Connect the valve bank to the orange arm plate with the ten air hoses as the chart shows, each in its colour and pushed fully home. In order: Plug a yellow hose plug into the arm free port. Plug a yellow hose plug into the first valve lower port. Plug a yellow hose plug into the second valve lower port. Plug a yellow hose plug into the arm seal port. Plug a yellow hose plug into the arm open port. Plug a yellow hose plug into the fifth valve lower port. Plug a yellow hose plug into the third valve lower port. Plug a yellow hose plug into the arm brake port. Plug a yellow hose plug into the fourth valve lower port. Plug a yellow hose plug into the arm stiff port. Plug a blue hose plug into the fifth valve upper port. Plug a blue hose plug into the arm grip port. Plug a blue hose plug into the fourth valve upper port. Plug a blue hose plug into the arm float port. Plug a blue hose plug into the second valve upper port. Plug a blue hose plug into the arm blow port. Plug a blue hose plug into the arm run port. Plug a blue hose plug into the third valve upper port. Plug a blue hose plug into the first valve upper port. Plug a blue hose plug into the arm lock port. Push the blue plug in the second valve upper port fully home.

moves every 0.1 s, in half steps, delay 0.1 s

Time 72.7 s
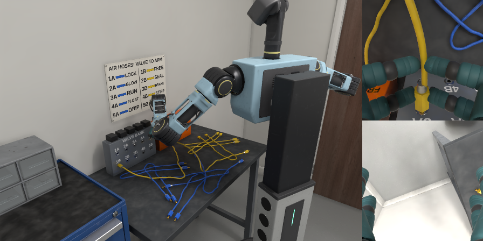C522 R638627608500600499411500454112t519434631i519566631m481566631r481434631e698579561 L462650553499600502435500424002t519508609i519490608m481487608r481512607e481600476

L412528383
L416536387
L423544397
L431558421
L441572449
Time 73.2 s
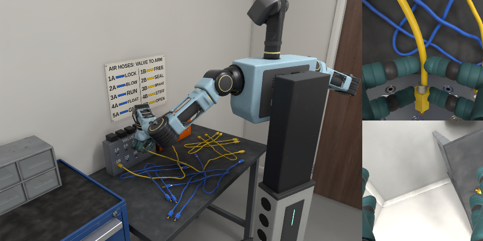C522 R638627608500600500411500454112t519434631i519566631m481566631r481434631e698579561 L445657531498600502436501423002t519508608i519490608m481487608r481512607e481594462

L458580479
L470580498
L480562508
L488542510
hold
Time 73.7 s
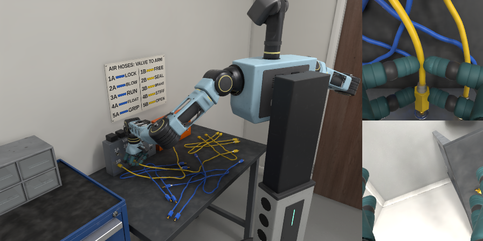C522 R638627608500600500411500454112t519434631i519566631m481566631r481434631e698579561 L437671527499600501436500423002t519508608i519490608m481487608r481512607e482598467

hold
hold
hold
hold
hold
L502498500
